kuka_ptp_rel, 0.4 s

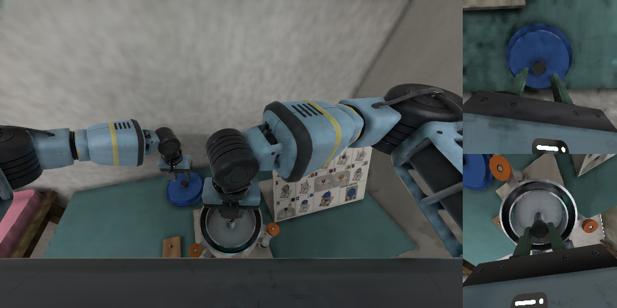R joints 111 13 -94 122 92 -86 -69, 297 0 249, -1 -1 -100, -4 -100 1, 32. L joints 103 35 -112 89 87 -66 54, 505 209 92, 0 0 -100, 2 100 0, 47. Torso joints 477. Base. Camera 143 1 637, 67 0 -74, 0 -100 0

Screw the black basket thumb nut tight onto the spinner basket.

R: PTP_REL {A1 -0.48, A2 -0.90, A3 -0.49, A4 -0.62, A5 -0.58, A6 0.14, A7 -0.80}
R: GRIP(22.3)
L: PTP_REL {A1 -0.01, A2 0.11, A3 0.00, A4 0.05, A5 -0.01, A6 0.04, A7 -0.05}
